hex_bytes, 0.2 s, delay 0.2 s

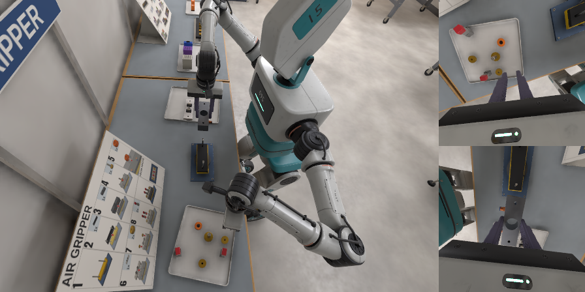R 3 673 611, 0 100 1, -100 0 -1, 44. L 104 712 190, 0 100 0, 17 0 98, 26. Base. Camera 1676, 9 83 56, 99 -10 0

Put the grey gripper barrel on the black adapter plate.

A7E7F57CF7FB7F77D3BCA800800800800800800CC5800800800
